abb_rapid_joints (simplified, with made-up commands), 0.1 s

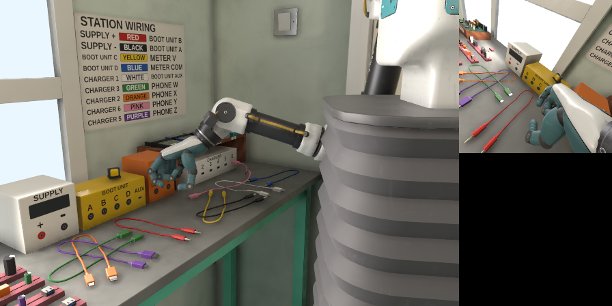R joints 0 6 107 17 -62 8, 470 -211 74, 12 27 -96, 99 -4 11, 18, tips 17 24 107, 17 70 107, 6 44 74, -9 40 66, -21 39 60. Torso joints 434. Base. Camera 214 604 361, 14 -96 -23, -99 -14 0
MoveAbsJ [-0.2,6.3,107.3,17.3,-62.2,7.6], v10, fine, tool0;
g_MoveTo 17.7;
Set_thumb [16.6,24.2,106.5];
Set_index [17.0,70.1,107.4];
Set_middle [6.0,43.8,74.2];
Set_ring [-9.5,40.2,65.6];
Set_little [-21.2,39.2,59.7];
Set_torso [433.6];
Set_base [0.0,0.0,0.0];

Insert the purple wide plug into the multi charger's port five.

MoveAbsJ [4.4,6.0,105.3,28.9,-69.3,-8.4], v500, fine, tool0;
Set_thumb [16.5,24.1,106.5];
Set_index [17.2,70.6,107.5];
Set_middle [6.0,44.2,73.5];
Set_ring [-9.5,40.4,65.7];
Set_little [-21.0,39.2,59.7];
